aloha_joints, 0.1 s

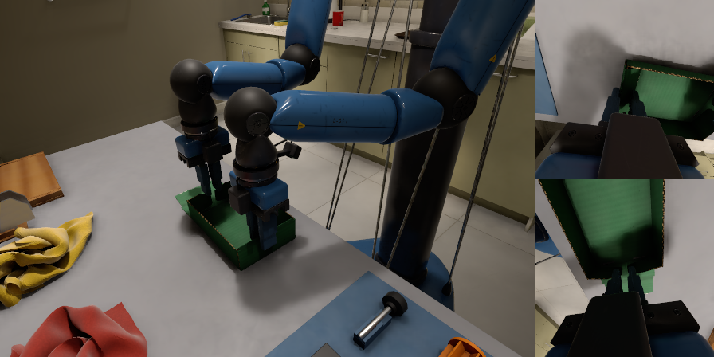R joints -13 12 92 0 -104 -78, 499 -119 850, 0 0 -100, 100 2 0, 15. L joints -19 14 87 0 -101 21, 498 69 840, 0 0 -100, 3 -100 0, 20. Torso joints 715. Base. Camera 721 437 1229, -47 -71 -53, -81 58 -6
[-0.337, 0.247, 1.523, -0.002, -1.770, 0.363, 0.22, -0.227, 0.216, 1.599, -0.001, -1.818, -1.363, 0.16, 0.715, 0.000, 0.000, 0.000]

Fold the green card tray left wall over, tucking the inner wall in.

[-0.333, 0.245, 1.522, 0.001, -1.764, 0.360, 0.11, -0.226, 0.215, 1.598, -0.001, -1.816, -1.364, 0.16, 0.715, 0.000, 0.000, 0.000]
